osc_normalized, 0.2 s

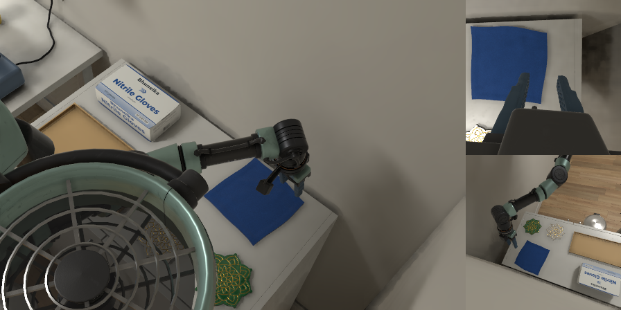R 664 -195 183, 24 -3 -97, -13 -99 0, 35. Camera 49 -432 1233, 47 31 -83, 64 -77 8

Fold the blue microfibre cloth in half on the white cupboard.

[0.000, 0.000, -0.107, 0.000, 0.000, 0.000, 0.12]
